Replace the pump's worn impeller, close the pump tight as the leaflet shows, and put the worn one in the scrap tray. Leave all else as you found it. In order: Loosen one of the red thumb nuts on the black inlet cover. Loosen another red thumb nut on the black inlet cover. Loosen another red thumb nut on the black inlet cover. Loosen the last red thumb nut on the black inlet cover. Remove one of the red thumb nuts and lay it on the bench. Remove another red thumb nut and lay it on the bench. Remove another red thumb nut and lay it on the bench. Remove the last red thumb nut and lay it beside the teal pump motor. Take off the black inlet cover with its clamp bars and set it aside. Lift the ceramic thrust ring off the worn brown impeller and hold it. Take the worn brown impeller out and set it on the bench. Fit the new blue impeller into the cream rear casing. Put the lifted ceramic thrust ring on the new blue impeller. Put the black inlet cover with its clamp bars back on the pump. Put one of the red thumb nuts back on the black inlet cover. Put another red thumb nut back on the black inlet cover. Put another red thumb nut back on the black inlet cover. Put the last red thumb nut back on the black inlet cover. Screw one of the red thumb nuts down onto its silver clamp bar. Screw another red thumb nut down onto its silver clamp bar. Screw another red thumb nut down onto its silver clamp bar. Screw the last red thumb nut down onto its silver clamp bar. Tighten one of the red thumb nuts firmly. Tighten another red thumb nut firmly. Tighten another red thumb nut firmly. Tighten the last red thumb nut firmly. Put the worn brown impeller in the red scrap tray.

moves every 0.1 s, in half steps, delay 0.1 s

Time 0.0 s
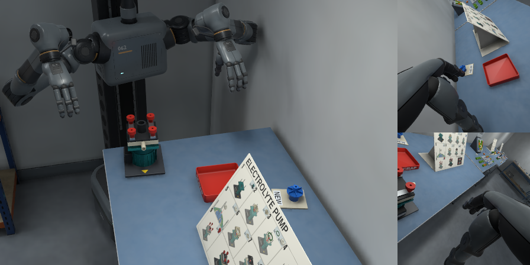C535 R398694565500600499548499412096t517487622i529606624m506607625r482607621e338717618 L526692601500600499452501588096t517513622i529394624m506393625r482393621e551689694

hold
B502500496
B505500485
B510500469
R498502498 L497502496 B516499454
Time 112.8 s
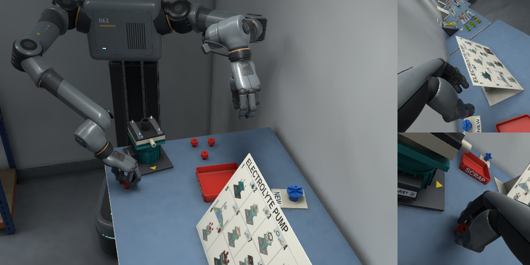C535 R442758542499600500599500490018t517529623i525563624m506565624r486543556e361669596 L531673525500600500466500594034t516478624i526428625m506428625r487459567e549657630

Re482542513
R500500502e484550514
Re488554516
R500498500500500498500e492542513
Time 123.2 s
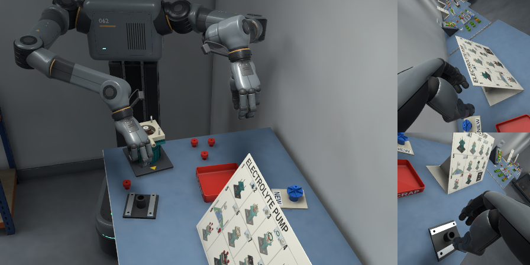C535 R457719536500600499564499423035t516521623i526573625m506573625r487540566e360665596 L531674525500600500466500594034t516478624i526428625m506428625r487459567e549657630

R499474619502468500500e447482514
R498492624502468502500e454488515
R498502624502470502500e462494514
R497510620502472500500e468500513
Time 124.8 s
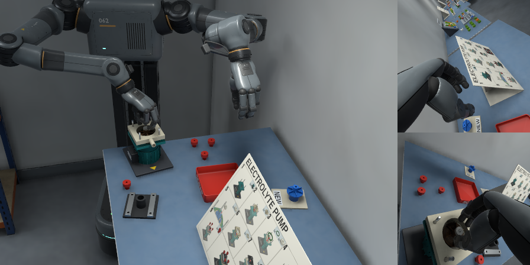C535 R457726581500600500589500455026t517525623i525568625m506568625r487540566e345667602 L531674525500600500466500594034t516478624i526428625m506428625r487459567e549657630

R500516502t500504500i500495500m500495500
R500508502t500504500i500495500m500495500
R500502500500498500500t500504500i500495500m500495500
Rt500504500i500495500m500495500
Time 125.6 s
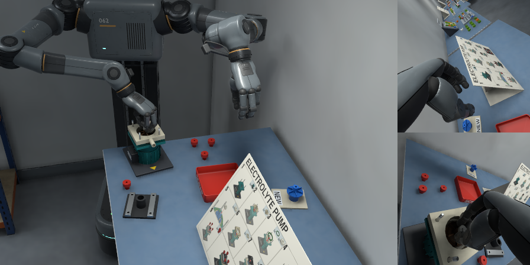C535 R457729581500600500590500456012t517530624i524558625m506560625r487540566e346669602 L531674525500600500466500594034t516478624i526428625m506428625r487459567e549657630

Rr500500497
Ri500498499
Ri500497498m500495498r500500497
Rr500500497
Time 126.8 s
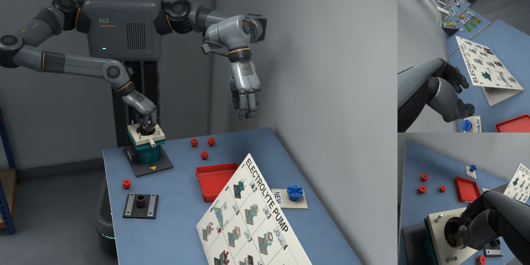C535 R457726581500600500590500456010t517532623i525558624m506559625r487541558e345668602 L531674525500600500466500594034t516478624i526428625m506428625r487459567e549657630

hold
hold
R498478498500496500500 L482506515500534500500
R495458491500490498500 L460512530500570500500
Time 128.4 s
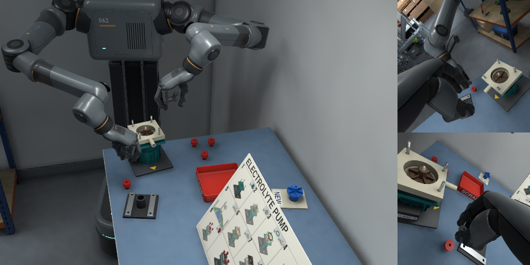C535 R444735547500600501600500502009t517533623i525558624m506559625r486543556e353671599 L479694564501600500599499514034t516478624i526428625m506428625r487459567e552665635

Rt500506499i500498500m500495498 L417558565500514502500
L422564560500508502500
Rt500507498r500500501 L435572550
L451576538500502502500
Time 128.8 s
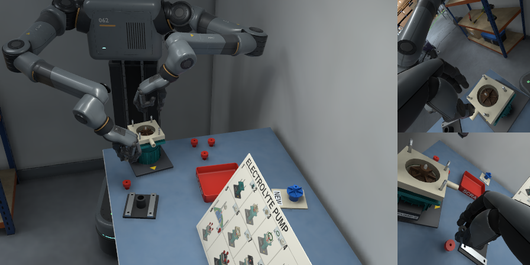C535 R444736547500600500600500503010t517532624i525558625m506559625r486543556e353672599 L462707577501600500600499504034t517478624i526428625m506428625r487459567e551672634

L473568522
R500500500 L491554509e499516504
L498530502500500500500
L500510500
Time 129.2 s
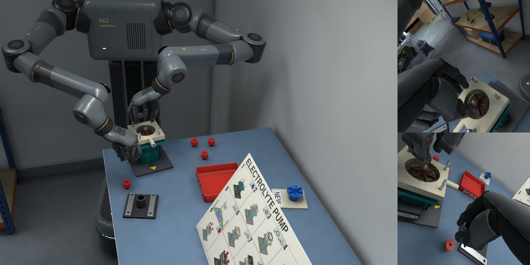C535 R444736547500600500600500503010t517533623i525558625m506559625r486543557e353672599 L456721581500600500600500503034t517478624i526428625m506428625r487459567e550678635

L500500500
hold
L500502500t500496500i500504500m500503500
L502512500t500494500i499506500m500505500
L502524500t500494500m500505500
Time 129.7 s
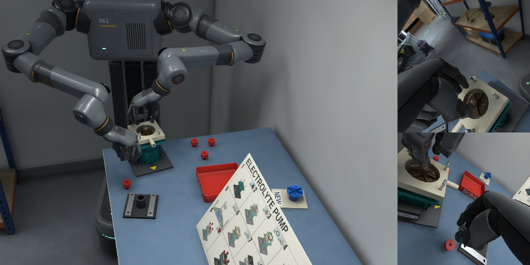C535 R444736547500600500600500503010t517533623i525558625m506559625r486543557e353672599 L456721581500600500600500503033t517478624i526429625m506428625r487459567e550678635

L500532502t500495500i499506500m500505500
L500534502t500496500i499506500m500505500
R500500500 L500528502t500496500i499506500m500505500
L500520502t500496500i499506500m500505500
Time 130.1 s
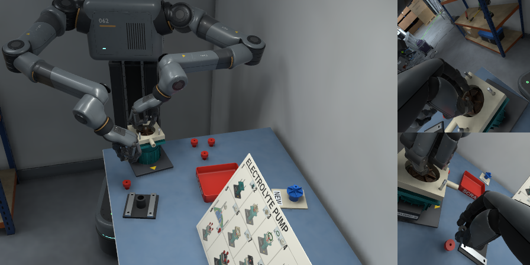C535 R444736547500600500600500503010t517533623i525558625m506559625r486543557e353672599 L457728581500600500600500503019t517471624i525437625m506435625r487459567e550681636

L500512500t500495500i499506500m500505500
Lt500495500i499507500m500505500
L500502500t500498499i500503499m500501500
Lt501492497i500504497m500502498r500500499
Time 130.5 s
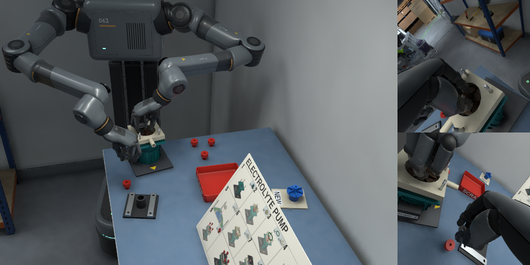C535 R444736547500600500600500503010t517533623i525558625m506559625r486543557e353672599 L457730581500600500600500503011t516468624i524442626m506440625r487459567e550682636

Lt502485495i499507497m500505497r500500497
Lt502481494i499509497m500507497
L500498500t502483494i499509497r500500497
L500488500i499510496r500500497
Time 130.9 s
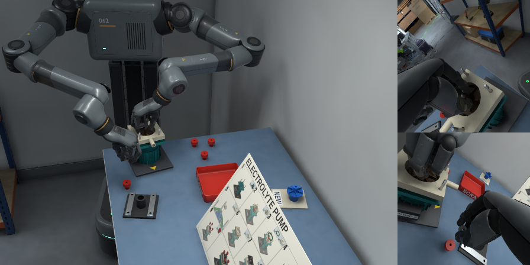C535 R444736547500600500600500503010t517533623i525558625m506559625r486543557e353672599 L457730581500600500600500503008t517466623i524443625m506441624r487459564e550682636

L500474498r500500497
L498460500t502484495r500500497
L498450500
L500438500m500507497r500499497
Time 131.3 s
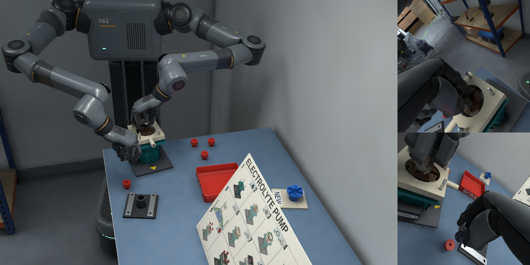C535 R444736547500600500600500503010t517533623i525558625m506559625r486543557e353672599 L457725581500600500600500503008t516466623i524443625m506441624r487459561e550680635

L502430498500498500500
L506438489500494500500
L515448478500490500500i499509497r500499498
L530462459502486500500
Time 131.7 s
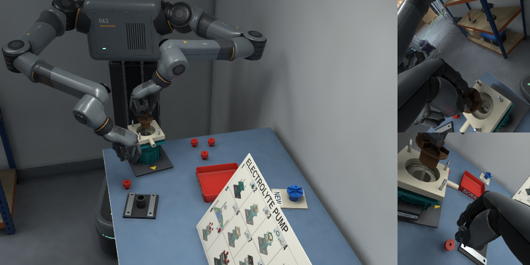C535 R444736547500600500600500503010t517533623i525558625m506559625r486543557e353672599 L457712580500600500600500506008t516466623i524443625m506441624r487458558e551675634

L544472439500484500500
L555484423500482500500e499484494
L562492414500478500500e494490489
L564506412500478500500
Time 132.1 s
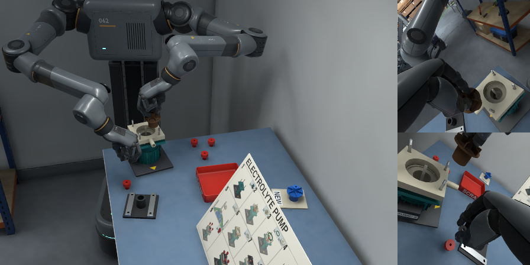C535 R444736547500600500600500503010t517533623i525558625m506559625r486543557e353672599 L466705568500600500598500517008t516466623i524443625m506441624r486458557e551671633

L562526414500478498500
L555552423498476498500
L546576439498476498500
L532592457498478498500
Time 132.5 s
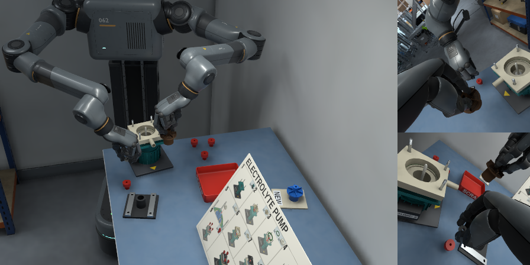C535 R444736547500600500600500503010t517533623i525558625m506559625r486543557e353672599 L479711549500600501594500534008t516466623i524443625m506441624r486458556e548674630

L520596473498480500500
L512594484498480500500
L507586493498482498500
L502574498498486498500e497524508
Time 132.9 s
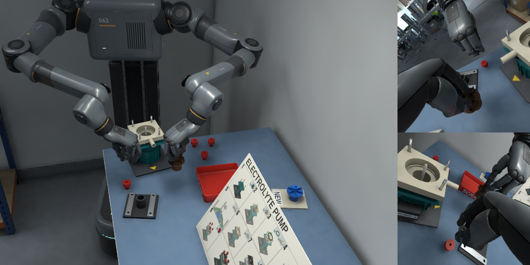C535 R444736547500600500600500503010t517533623i525558625m506559625r486543557e353672599 L485731542500600501587500549008t516466623i524443625m506441624r486458556e547682631

L498564500498490500500e497520507
L498554502500494500500e497518505
L498544502
L500532502
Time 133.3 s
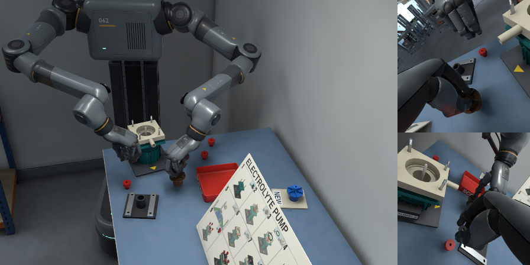C535 R444736547500600500600500503010t517533623i525558625m506559625r486543557e353672599 L485746541500600501583499556008t516466623i524443625m506441624r486458556e546687632

L500522502
L500516502t502491497i500505498m500503499r500499500
hold
L502502498500500500500t502491497
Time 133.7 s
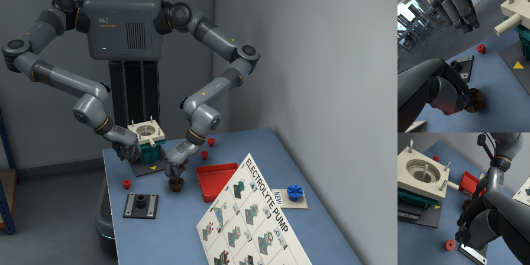C535 R444735547500600500600500503010t517533623i525558625m506559625r486543557e353672599 L485749541500600500583500556000t517458621i524449623m506447622r486457556e545688632

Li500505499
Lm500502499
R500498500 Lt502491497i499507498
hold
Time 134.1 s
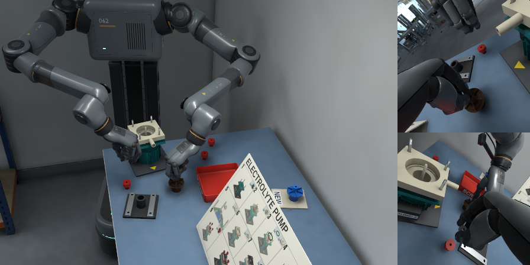C535 R444736547500600500600500503010t517533623i525558625m506559625r486543557e353672599 L485749541500600500583500556000t516457621i524448624m506448622r486457556e545688632

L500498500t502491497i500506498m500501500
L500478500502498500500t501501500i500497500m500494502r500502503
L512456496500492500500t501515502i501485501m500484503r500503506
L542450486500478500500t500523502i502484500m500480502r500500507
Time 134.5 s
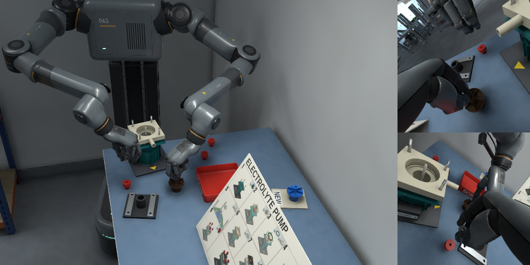C535 R444736547500600500600500503010t517533623i525558625m506559625r486543557e353672599 L485747541500600500583500556000t516457621i524447624m506447622r486457557e546687632

L573458475500464500500i502482500m500484501r500502507
L596470466500456500500i501489500r500501505
L610482462500454500500
L612490465500452500500
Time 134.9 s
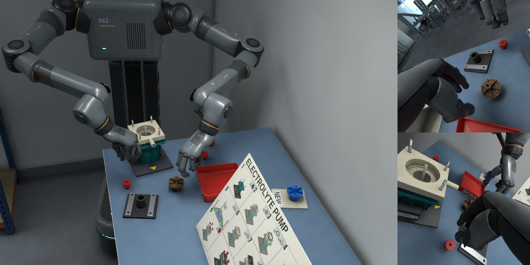C535 R444735547500600500600500503010t517533623i525558625m506559625r486543557e353672599 L500738536500600500567500575035t516479623i526428624m506427624r487460566e549682635

L613492469500452498500
L614494475500452498500
L616496481500452498500e508486511
L617500487500452500500e508486511
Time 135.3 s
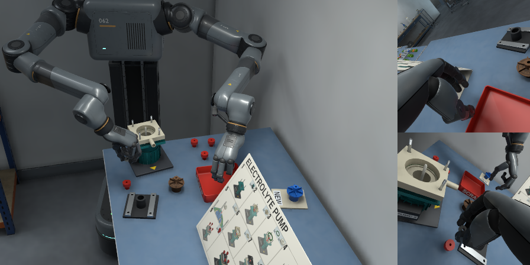C535 R444736547500600500600500503010t517533623i525558625m506559625r486543557e353672599 L525736529500600500536500593038t516480623i526426625m506426624r487460567e552680638

L618500491500452500500
L617504499500452498500
L616504505500452498500
L615508509500452498500
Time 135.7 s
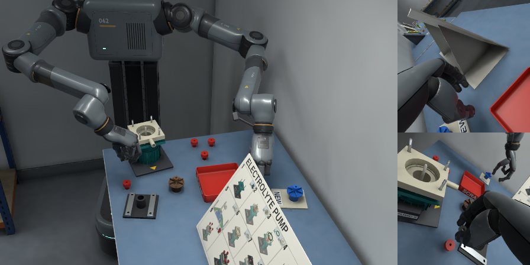C535 R444736547500600500600500503010t517533623i525558625m506559625r486543557e353672599 L551736527499600501500499600038t516480623i526426625m506426624r487460567e553678640

L613510512498452498500
L607518515500456498500
L593524515500462498500
L564532511500468498500
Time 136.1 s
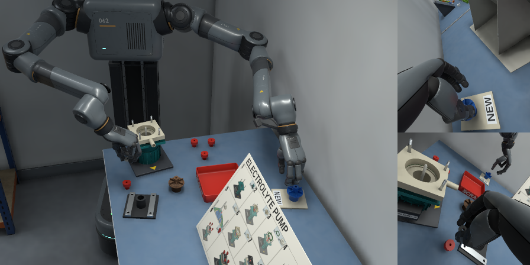C535 R444736547500600500600500503010t517533623i525558625m506559625r486543557e353672599 L578739529499600500461499592038t516480623i526426625m506426624r487460567e552680640

L537530507500478498500
L515518504500490498500
L504504501
hold
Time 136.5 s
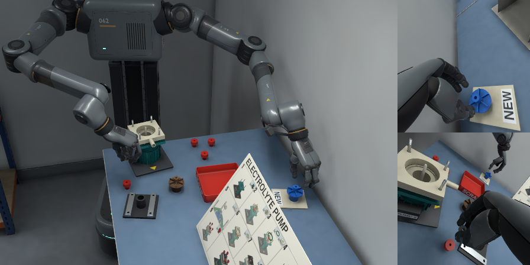C535 R444736547500600500600500503010t517533623i525558625m506559625r486543557e353672599 L586744531500600500449500586038t516480623i526426625m506426624r487460567e551682639

hold
L491510495t501496500i500504500m500504500
L487520492t501495500i500505500m500505500
L487524492i500505500
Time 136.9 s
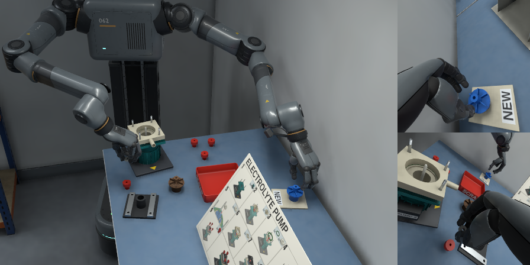C535 R444736547500600500600500503010t517533623i525558625m506559625r486543557e353672599 L585746530500600500449500586034t517479623i526428625m506428624r487460567e551683638

L489524494t500496500i500505500m500505500
L492520497t500497500i500505500m500505500
L496514499t500497500i500505500m500505500
L500508500500498500500t500496500i500501500m500505500
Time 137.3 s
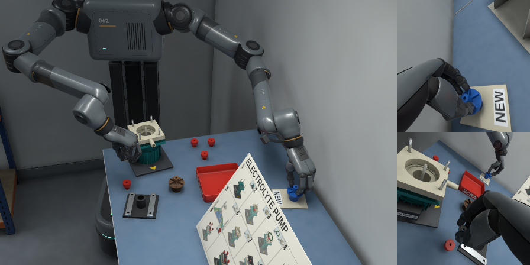C535 R444736547500600500600500503010t517533623i525558625m506559625r486543557e353672599 L583750529500600500449500586024t517474623i525434625m506434624r487460567e549686637

Lm500504500
Lt500501500m500504501
Lm500504501
Lm500504501
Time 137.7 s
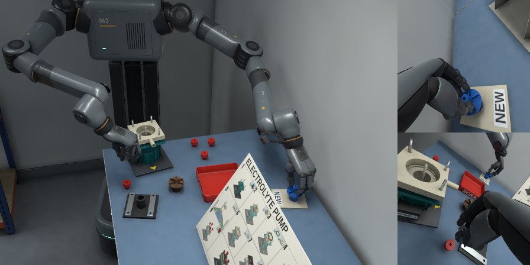C535 R444735547500600500600500503010t517533623i525558625m506559625r486543557e353672599 L583750529500600500449500586020t517473624i525434625m506439624r487460567e549686636

Lm500504500
Lm500505500
Lm500504500
Lm500504501
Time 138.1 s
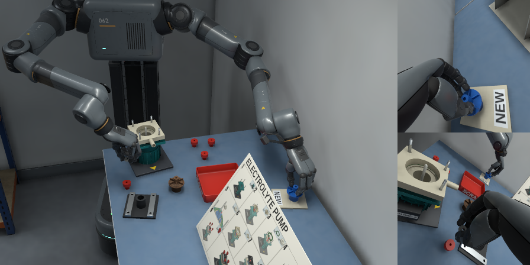C535 R444736547500600500600500503010t517533623i525558625m506559625r486543557e353672599 L583750529500600500449500586019t517474624i525434625m506445624r487460567e549686636

Lt500493499i500503499m500500499
Lt501487497i499506498m500503498r500500497
Lt501481495i499509497m500505496
Lt501484496m500506497r500500497
Lt501487497i499508498m500505498r500500498
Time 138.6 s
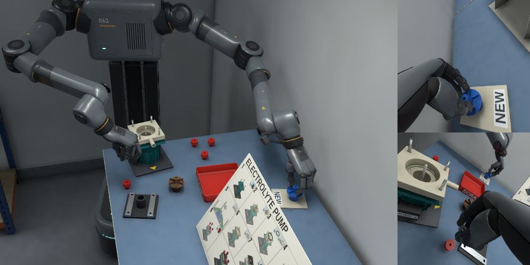C535 R444736547500600500600500503010t517533623i525558625m506559625r486543557e353672599 L583750529500600500449500586015t517472623i525435624m506446623r487460564e549686636

L501502504t501496499i500503499m500502499r500500501
L501500504t500501500i500499500m500499500
Lt500502500i500499500m500499500e502492502
L500500502t500502500i500498500m500498500
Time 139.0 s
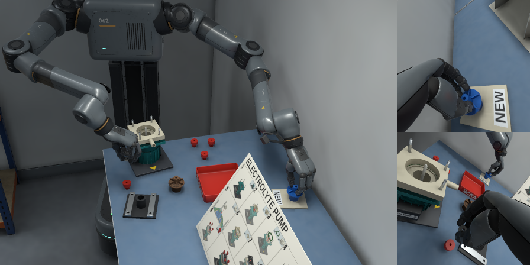C535 R444736547500600500600500503010t517533623i525558625m506559625r486543557e353672599 L583750529500600500449500586016t517472623i525434624m506445623r487460564e549686637

L500500502500498500500t500502500i500498500
Li500499500
Lt500499500i500501500m500499500
hold
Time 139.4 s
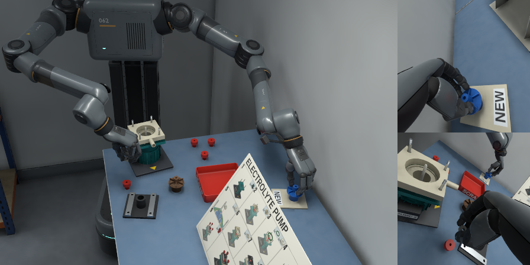C535 R444736547500600500600500503010t517533623i525558625m506559625r486543557e353672599 L583750529500600500448500585019t517474623i525433624m506443623r487460565e549685637

hold
L500500500500502500500t500495500i500504500m500502501r500500502
hold
Lt500498500i500499500m500503501
Lt500501500i500499500m500501501
Lt501493498i500504499m500501499
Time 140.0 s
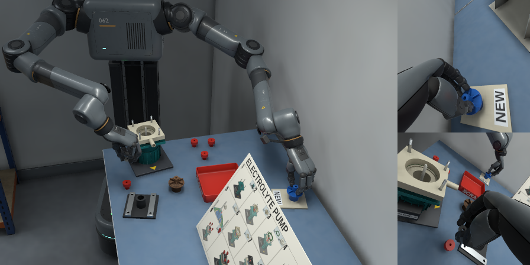C535 R444736547500600500600500503010t517533623i525558625m506559625r486543557e353672599 L583750529500600500449500586017t517472624i525434625m506444624r487460567e549685637

Lt501486497i499508499m500503498r500500497
Lt502482495i499510498m500506497
Lt501486497i499509498m500505498r500500497
Lt502486496i499511497m500506497r500500497
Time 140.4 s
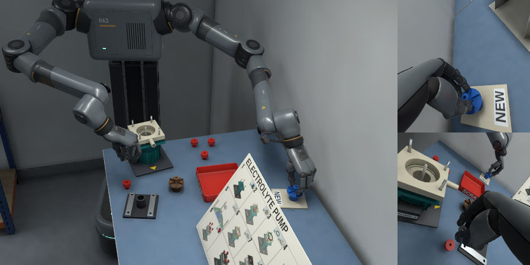C535 R444736547500600500600500503010t517533623i525558625m506559625r486543557e353672599 L583750529500600500449500586014t516470623i525434626m506444624r487460564e549685637

Lr500500497
Lr500500497
Lr500500497
hold
Lt502489497i499509497m500505498
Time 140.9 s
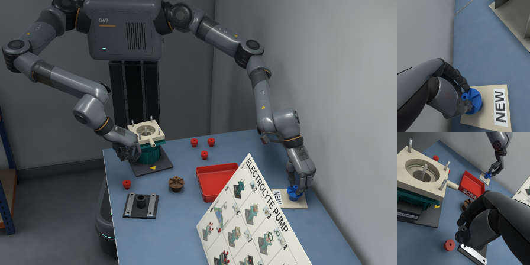C535 R444736547500600500600500503010t517533623i525558625m506559625r486543557e353672599 L583750529500600500449500586014t516470623i525434626m506444624r487460560e549685637

L498500500t501496499i500503499m500502499r500500501
Lt500501500i500499500m500499500
L500498500t500501500
L500496500t500502500i500498500m500498500
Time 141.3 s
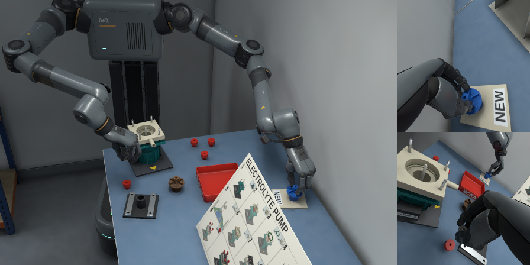C535 R444736547500600500600500503010t517533623i525558625m506559625r486543557e353672599 L583750529500600500449500586016t516471623i525434625m506444624r487460560e549685637

L500496500500498500500t500502500i500497500m500497500
Lt500503500i500496500m500497500
Li500498500
Lt501500500i500501500m500493501r500500503
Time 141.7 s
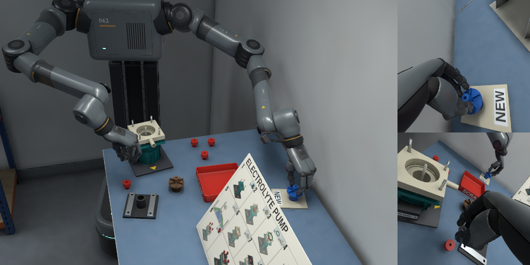C535 R444736547500600500600500503010t517533623i525558625m506559625r486543557e353672599 L583750529500600500448500585021t516473624i526431625m506441624r487460560e549685637

Lt500499500i500503499r500500505
Lt500499500m500495500r500500505
Lt500497500i500505499m500503500r500500504
L498500500500502500500t500495500i500505500m500505500
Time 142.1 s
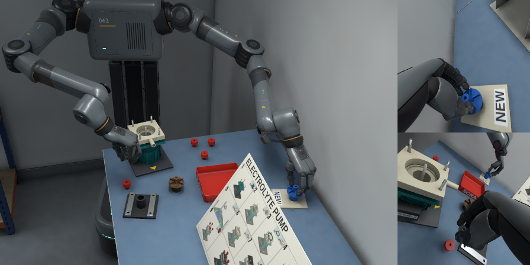C535 R444736547500600500600500503010t517533623i525558625m506559625r486543557e353672599 L583750529500600500448500585024t517474624i525433625m506434625r487460564e549685637

Lt500495500m500505500
L500500500t500495500i500504500m500505500
Lt500495500i500505500m500505500
Lt500501500i500505500m500505500
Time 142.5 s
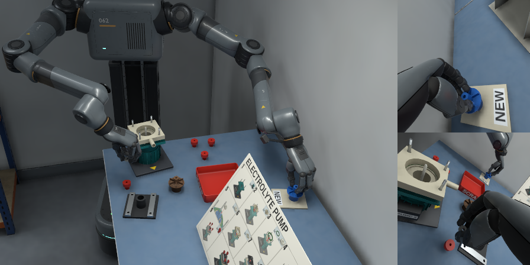C535 R444736547500600500600500503010t517533623i525558625m506559625r486543557e353672599 L583750529500600500449500586014t517469624i525438625m506440625r487460567e549685637

Lt500501500i500505500m500500499
L500500500500498500500t501495499i500501500m500502499
Lt501487497i500502499m500503498r500500498
Lt501484496i500502498m500506498r500500497
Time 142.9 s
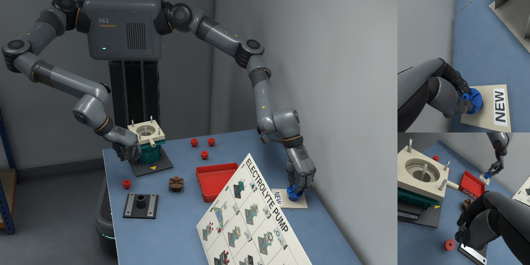C535 R444736547500600500600500503010t517533623i525558625m506559625r486543557e353672599 L582750529500600500448500585012t517470624i524442625m506442624r487460567e549685637

Lt501487496i500504498
L500498500i500505498m500507497r500500497
L500480500r500500497
L500460500500502500500i500506499
